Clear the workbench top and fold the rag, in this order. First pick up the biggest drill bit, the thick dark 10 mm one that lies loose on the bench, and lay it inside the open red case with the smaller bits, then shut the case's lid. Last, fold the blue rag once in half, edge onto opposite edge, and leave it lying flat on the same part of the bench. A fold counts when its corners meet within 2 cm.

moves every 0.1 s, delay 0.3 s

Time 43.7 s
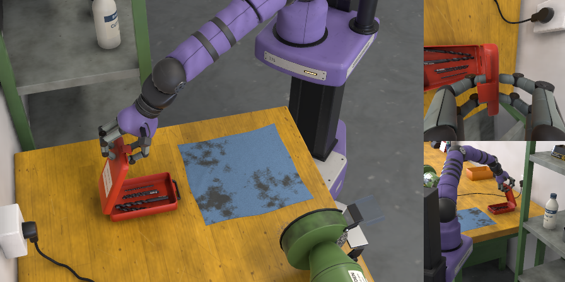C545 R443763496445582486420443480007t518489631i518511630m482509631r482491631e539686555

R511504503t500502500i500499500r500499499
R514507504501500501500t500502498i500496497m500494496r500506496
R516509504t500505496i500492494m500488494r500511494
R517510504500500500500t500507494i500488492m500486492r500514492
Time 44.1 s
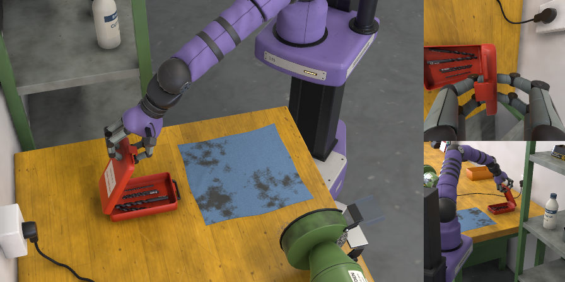C545 R447765498445582486420443480001t518491631i518509631m482509631r482490631e542684555

R517511504m500487493r500513493
R517513504i500489494
R516515504
R515516504m500487493
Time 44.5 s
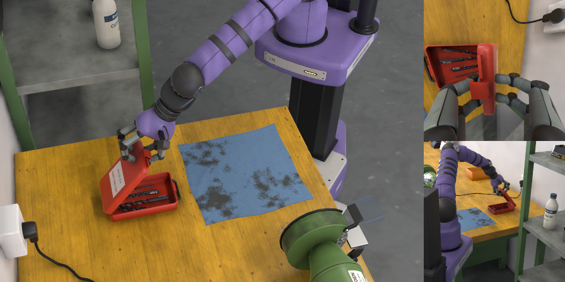C545 R453768499444582486421442480000t518492630i518508630m482508630r482492630e549683554

R514517503i500489494
R511515503
R506509502m500487494r500515490
hold
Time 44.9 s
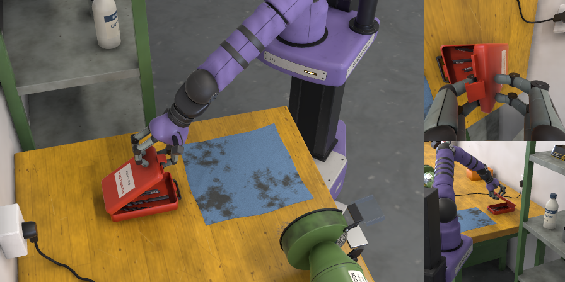C545 R460776501443581486421442480002t518490632i518508629m482508630r482490632e554684553

R500501500i500490496m500488495r500516489
hold
R500502500t500507495i500493497m500491497r500513492
R497507499t500503498i500497499m500497499r500505497
R494514498500500497500t500499500i500501500m500500501r500500501
R494518498t500499500m500501501r500499500
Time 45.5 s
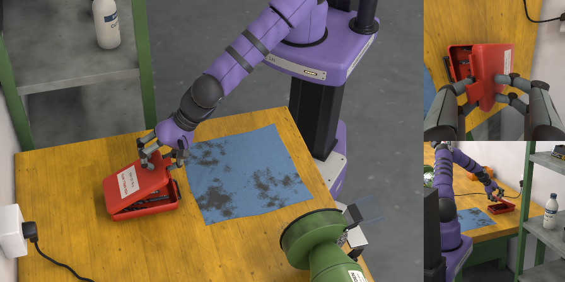C545 R461777501443581486421441480003t518489632i518508629m482508630r482490632e555684552

R496519499t500499499i500502500m500502500r500499499
R502517500t500499499i500502501r500499499
R506515502t500497498i500506502m500505501r500496498
R508512502t500492497i500513503m500512502r500491497
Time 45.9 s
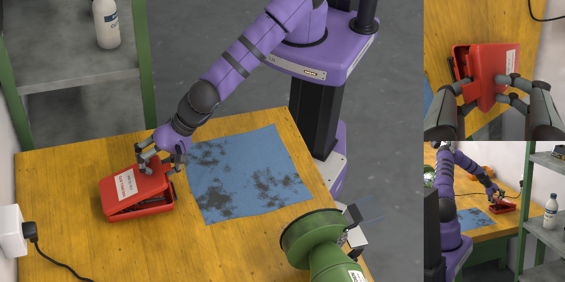C545 R460784500444582486421443480009t518485633i518510628m482510629r482486634e552688550

R509509502t500486496i500520503m500519503r500485496
R509506503t500481498i500526501m500525501r500480495
R509504502t500489499i500514500m500515500r500488498
R509504502t500497501i500504500m500505500r500496501
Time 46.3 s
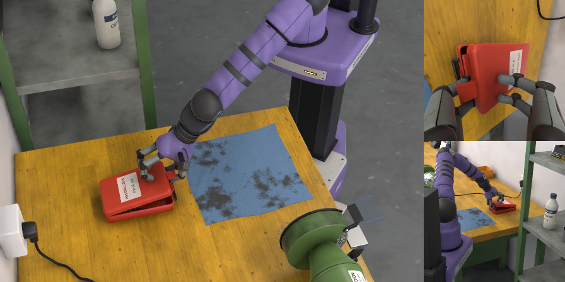C545 R463789501445582486420443480029t518476631i518521630m482521630r482478631e554690549

R509504502t500503501i500497500m500497500
R510503502
R510502503t500502500i500498500
R510502503r500501500
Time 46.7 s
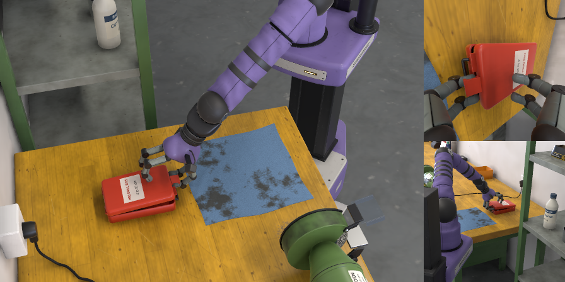C545 R466791502445582486420443480053t518466631i518535631m482535630r482466630e556690549

R512501503
R514499503
R515495503
R509489503
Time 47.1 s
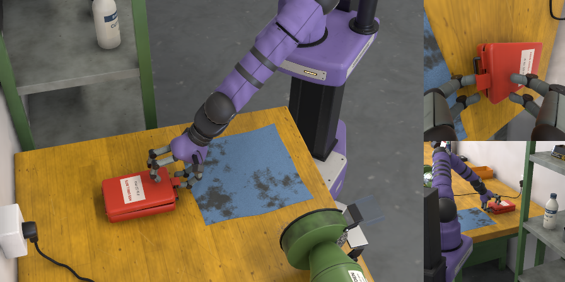C545 R471792504445582486420443480048t518468631i518532631m482532631r482468631e560689549

R501485501
R493487499
R488492497
R491496498
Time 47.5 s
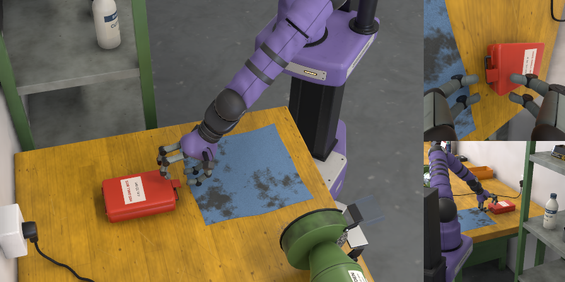C545 R475788505445582486420443480048t518468631i518532631m482532631r482468631e564685551

hold
hold
hold
R497503500500499500500
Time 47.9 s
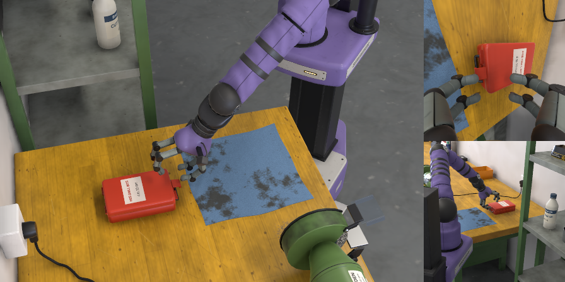C545 R472786504445583486420444480048t518468631i518532631m482532631r482468631e561685551

R494506499
R492507499
R493507499500499501500
R495508499
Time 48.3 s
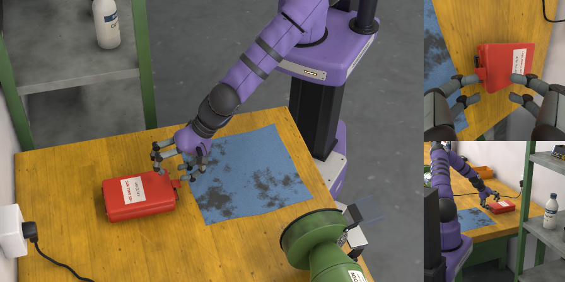C545 R471787503445583486420444479048t518468631i518532631m482532631r482468631e560686551

R496510500
R497511500
R498509500t500499500
R499504499
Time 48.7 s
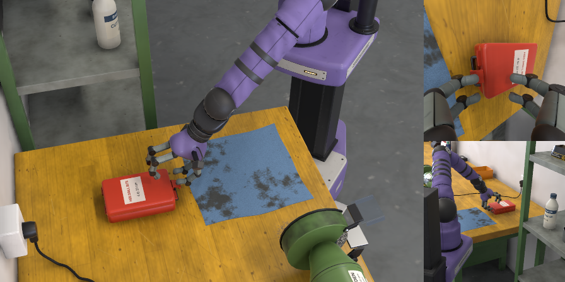C545 R468791503445582485421443479048t518468631i518532631m482532631r482468631e557688550

hold
R500500500
hold
R501499501
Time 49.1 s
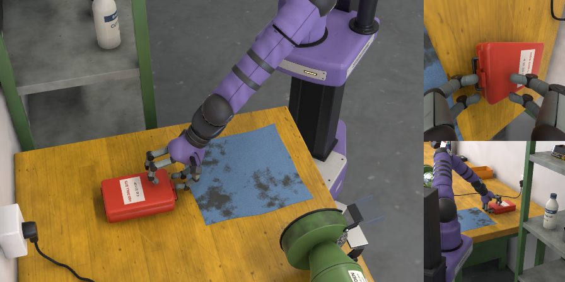C545 R468793503445582485421443479049t518468631i518532631m482532631r482468631e557690549

R509496503
R519492505
R526483508500501500500
R530477512
R533483518501500496500
R535493524503500491500
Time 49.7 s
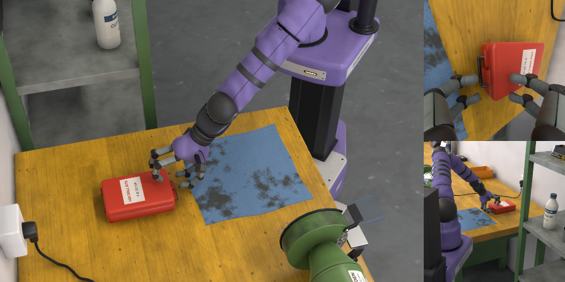C545 R473791505445582485421443479049t518468631i518532631m482532631r482468631e563686551

R535499527503500489500
R536502527503499490500
R536503528503499490500
R536503528503500490500e502481517
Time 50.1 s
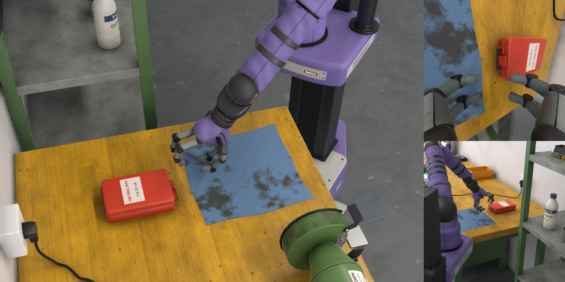C545 R490785515454588487415452478049t518468631i518532631m482532631r482468631e568673559

R536502528503500490500e502482517
R536502527503500490500
R535503527503500490500
R535503528503499490500
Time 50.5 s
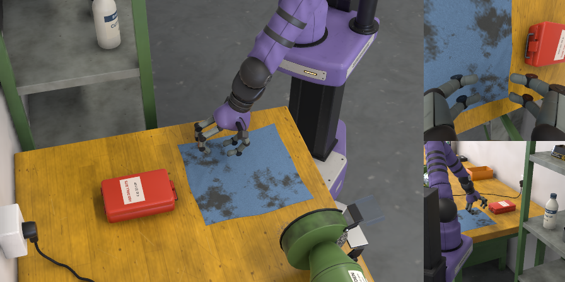C545 R505787526465593490410464475049t518468631i518532631m482532631r482468631e569664567

R535503528503499490500
R535503527503500490500
R536503527503500490500
R535503527503500490500
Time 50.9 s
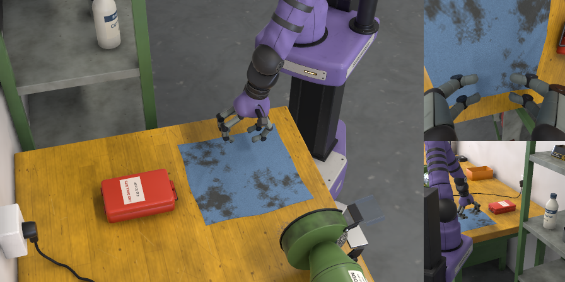C545 R521788539479598494406478473049t518468631i518532631m482532631r482468631e567657575

R532507526502500490500
R528513522502499491500
R517517513
R507519505501500498500
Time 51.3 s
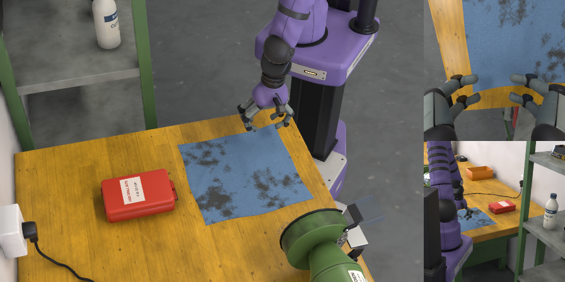C545 R536790551493600498404493472049t518468631i518532631m482532631r482468631e564653581

R502512501
R500504500
hold
hold
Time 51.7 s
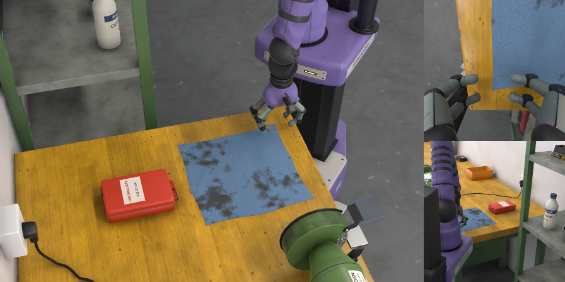C545 R543797556500600500404500472049t518468631i518532631m482532631r482468631e559656577

Rt500503500i500497500m500497500r500503500
R500501501500501500500t500508500i500491500m500492500r500508500
R499504502500502500500t500501500i500498499m500498499r500502499
R499505502500503500500t500504499i500493498m500493498r500507498
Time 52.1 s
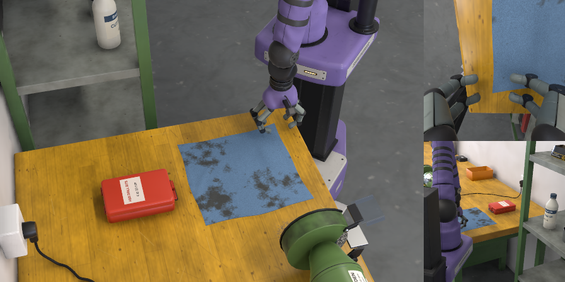C545 R543798556500600500404500472046t518469631i518531631m482531631r482469631e559656577

R499505502500503500500t500504500i500497500m500496500r500504500
R500505502500503500500i500496501
R499505502i500497501m500497501r500503501
R499505501499502500500t500498500i500499500m500499500r500501500
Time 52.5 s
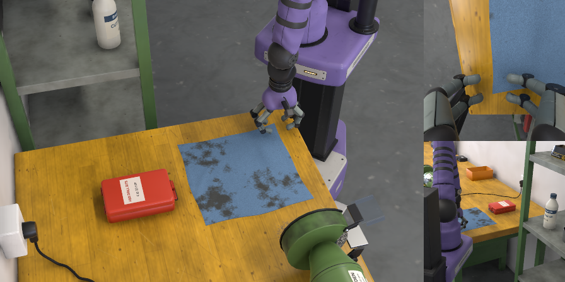C545 R543800557500600500403500475035t518474630i518525629m482525629r482475630e557657575

R500505500t500502499i500495498m500494498r500506498
R500505500500500500500t500501500i500499500m500499500r500501500
R500505500t500502499i500497499m500497499r500503499
R500505500t500501500i500501501m500502501r500498501
